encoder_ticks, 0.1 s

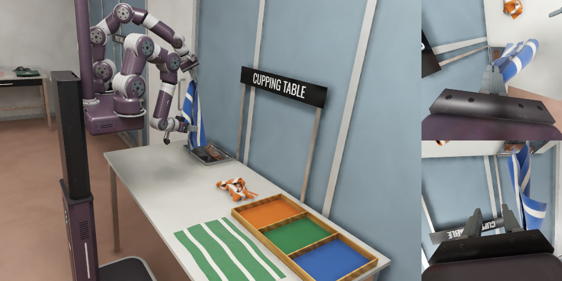R joints -17 19 82 96 0 -90 -1, 408 -85 358, 91 27 -31, -29 96 -2, 44. L joints -23 -7 43 84 -21 33 113, 499 48 573, 50 0 -87, -84 26 -48, 3. Torso joints 989. Base. Camera -340 -1425 885, 51 78 -36, 85 -52 6
1860,2268,2985,3144,2045,1025,2036,44,1783,1974,2541,3003,1810,2425,3336,3,989,0,0,2048

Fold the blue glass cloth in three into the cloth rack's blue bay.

1860,2270,2985,3142,2046,1024,2036,44,1783,1975,2540,3004,1810,2423,3338,3,991,0,0,2048
